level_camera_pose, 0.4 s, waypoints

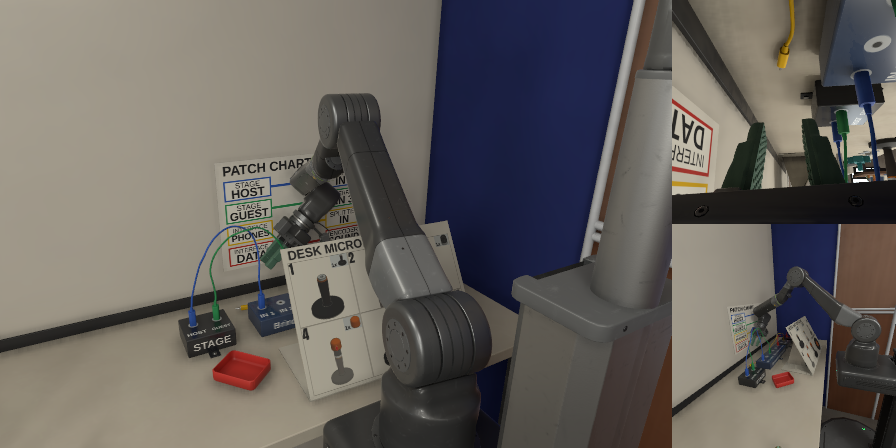R -176 505 1094, -64 69 -33, 48 3 -88, 28. Base. Camera 631, 0 34 94, 100 -1 0
R456626523436569467548503412028 B500500500

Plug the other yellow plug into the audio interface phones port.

R447637518436570468544500410028
